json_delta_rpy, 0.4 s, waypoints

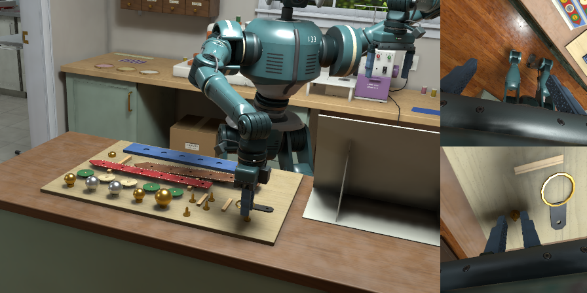R 629 -284 47, 0 0 -100, -85 53 0, 22. L 363 204 322, 0 0 -100, 0 -100 0, 110. Base. Camera 1588 -613 581, -90 24 -35, 23 97 6

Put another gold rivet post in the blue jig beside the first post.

{"right": {"position": {"x": -0.2, "y": 0.1, "z": -13.7}, "rotation": {"roll": 0.0, "pitch": 0.0, "yaw": -0.4}}, "left": {"position": {"x": 0.2, "y": 0.0, "z": -0.1}}, "base": {"forward": -0.2, "left": 0.0, "turn_left": 0.0}}
